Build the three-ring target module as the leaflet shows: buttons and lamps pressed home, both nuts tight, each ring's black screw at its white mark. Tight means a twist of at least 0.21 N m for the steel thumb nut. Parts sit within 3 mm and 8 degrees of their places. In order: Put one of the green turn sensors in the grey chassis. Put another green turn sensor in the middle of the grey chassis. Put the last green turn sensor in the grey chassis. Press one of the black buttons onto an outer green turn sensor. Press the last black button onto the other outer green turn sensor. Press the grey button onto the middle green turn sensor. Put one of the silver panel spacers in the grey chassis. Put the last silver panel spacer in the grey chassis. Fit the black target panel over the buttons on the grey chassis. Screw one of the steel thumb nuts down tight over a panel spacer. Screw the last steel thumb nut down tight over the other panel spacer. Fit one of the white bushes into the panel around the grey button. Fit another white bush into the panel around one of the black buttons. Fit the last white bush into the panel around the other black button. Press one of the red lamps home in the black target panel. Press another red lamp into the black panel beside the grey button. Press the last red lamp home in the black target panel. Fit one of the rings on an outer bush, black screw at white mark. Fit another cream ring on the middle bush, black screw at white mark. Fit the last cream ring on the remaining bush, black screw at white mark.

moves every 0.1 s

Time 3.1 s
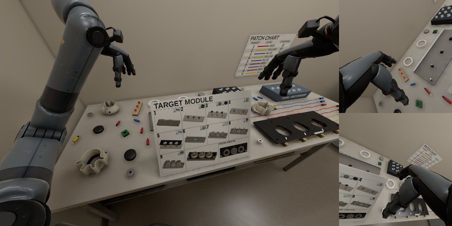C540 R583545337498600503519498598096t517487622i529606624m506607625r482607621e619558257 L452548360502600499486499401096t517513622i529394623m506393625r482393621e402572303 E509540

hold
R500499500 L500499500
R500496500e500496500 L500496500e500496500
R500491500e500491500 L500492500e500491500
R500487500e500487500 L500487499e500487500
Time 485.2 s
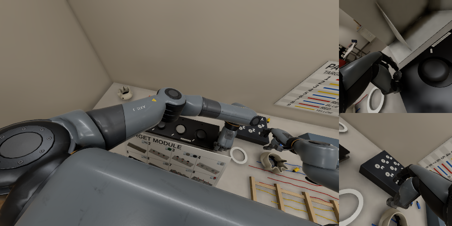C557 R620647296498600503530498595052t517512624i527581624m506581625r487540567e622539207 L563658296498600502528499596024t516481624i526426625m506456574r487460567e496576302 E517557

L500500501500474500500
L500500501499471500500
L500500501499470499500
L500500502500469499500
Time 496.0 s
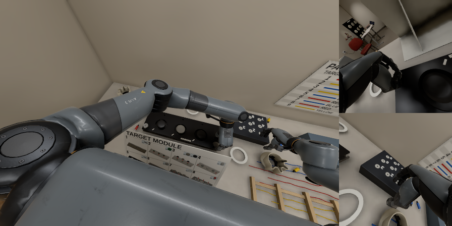C557 R620646296498600503530498595052t517512624i527581624m506581625r487540567e622539207 L563658297498600501500499600011t516472623i525434625m506456569r487459561e486576311 E517557

L500500499500523501500
L500499499501523500500i500504499
L499499499501522500500
L499500499500517500500t500495499i499506499
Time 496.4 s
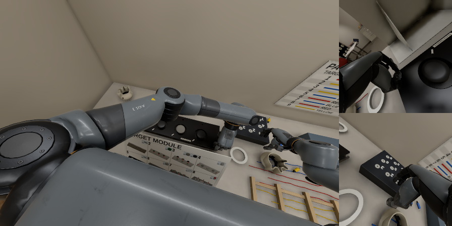C557 R620646296498600503530498595052t517512624i527581624m506581625r487540567e622539207 L563657296498600501533499594011t516473623i525434625m506456569r487459561e495576303 E517557

L500500499500511500500m500500499r500500499
Lt501494499m500500498
L500500500501501500500i500505499
Lt500496500i500503499
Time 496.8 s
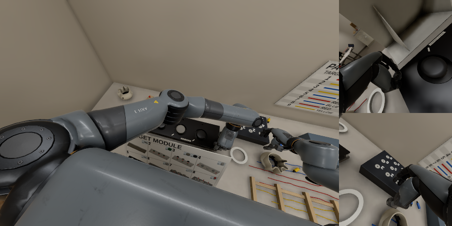C557 R620646296498600503530498595052t517512624i527581624m506581625r487540567e622539207 L563657296498600502539499592011t516473623i525435625m506456567r487459560e498576300 E517557

hold
Lt500498500i500502500
Lt500500499i500501500
Lt500501499i500499500
Lt500502500i500499500
Lt500502500i500498500
Lt500503500i500497500
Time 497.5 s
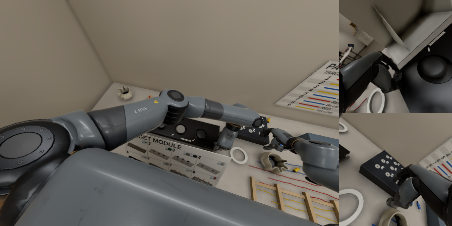C557 R620646296498600503530498595052t517512624i527581624m506581625r487540567e622539207 L563657296498600502539499592015t516475623i525432625m506456567r487459560e498576300 E517557

Lt501506500i501494500m500500503r500500502
Lm500500505r500501504
Lm500500506r500501505
Lr500500504
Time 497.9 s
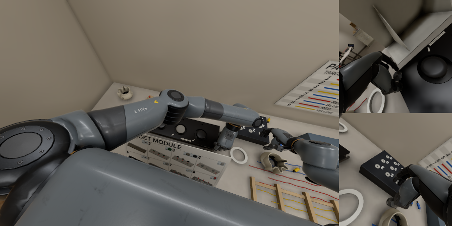C557 R620646296498600503530498595052t517512624i527581624m506581625r487540567e622539207 L563657296498600502539499592022t517480623i526427625m506456573r487460564e498576300 E517557

Lm500500503r500500503
hold
L500500500500497500500e500497501
L500500501500490501500
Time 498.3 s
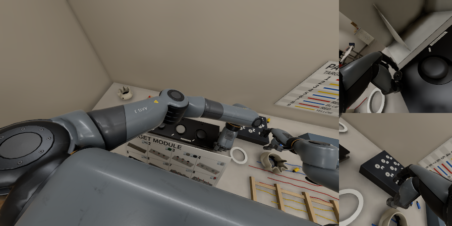C557 R620647296498600503530498595052t517512624i527581624m506581625r487540567e622539207 L563658296498600502535499594023t517481623i526427625m506456575r487460567e498576301 E517557

L500500502500483501500
L500500501500476500500
L500500501500471499500e471500526
L500500501499469499500
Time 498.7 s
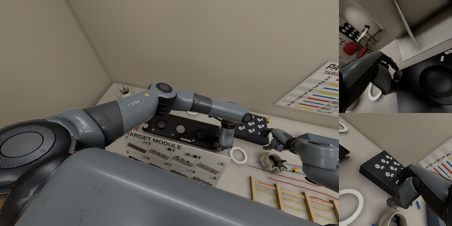C557 R620647296498600503530498595052t517512624i527581624m506581625r487540567e622539207 L563658296497600501498499600023t517481623i526427625m506456575r487460567e489576308 E517557

L500500501499469500500
L500500501500470500500e471496520
L499500501500470499500
L499499501500470499500
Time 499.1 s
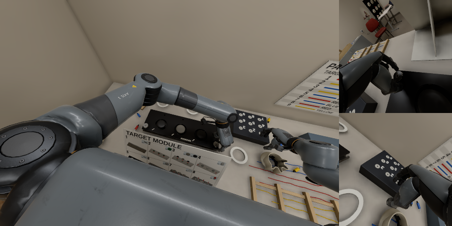C557 R620646296498600503530498595052t517512624i527581624m506581625r487540567e622539207 L563657297497600500453499588023t517481623i526426625m506456575r487460567e477574317 E517557

L499500502500469500500e479487513
L499500502500469500500
L500500502500471499500
L499500501500474499500
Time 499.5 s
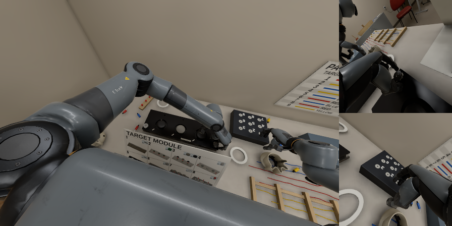C557 R620647296498600503530498595052t517512624i527581624m506581625r487540567e622539207 L563658298497600499419499559023t517481623i526426625m506456575r487460567e470568322 E517557

L499500501500476500500e489493505
L499500500500479500500
L499500500500482499500
L499500500500489499500
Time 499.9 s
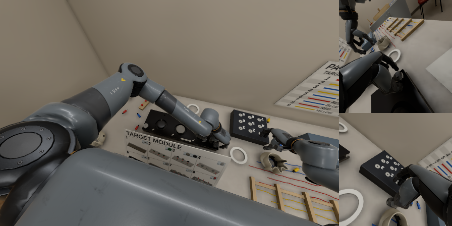C557 R620647296498600503530498595052t517512624i527581624m506581625r487540567e622539207 L562658297498600498406499535023t517481623i526426625m506456575r487460567e464570324 E517557

hold
L501500500500499500500
hold
hold
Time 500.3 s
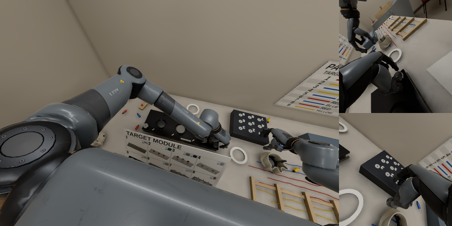C557 R620647296498600503530498595052t517512624i527581624m506581625r487540567e622539207 L562658298498600498405499531023t517481623i526426625m506456575r487460567e462572323 E517557

Lt500498500i500503500
Lt500495500i500506500
hold
Lt500496500i500506500
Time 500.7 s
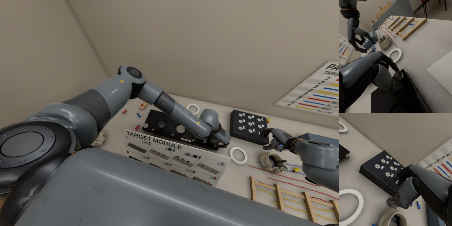C557 R620647296498600503530498595052t517512624i527581624m506581625r487540567e622539207 L562658298498600498405499531017t517477623i525431625m506456575r487460567e462572323 E517557

Lt500502500i499506500
Lt500501500i500502500
Lt501487497i499513496m500500499r500500499
Lt502475493i498523490m500500497r500500497
Lt502481495i499518493
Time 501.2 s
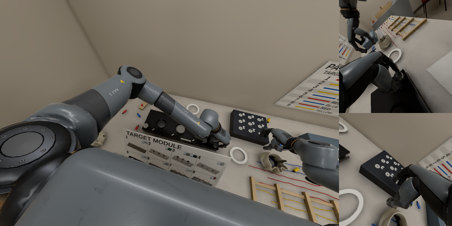C557 R620647296498600503530498595052t517512624i527581624m506581625r487540567e622539207 L562658297498600498405499531014t516476623i525435625m506456574r487460565e462572323 E517557

Lt502485497i499515495m500500497r500500497
Lt503483496i498517494m500500497r500500497
L499500500500504500500m500500497r500500497
L499500500500507500500m500500497r500500497
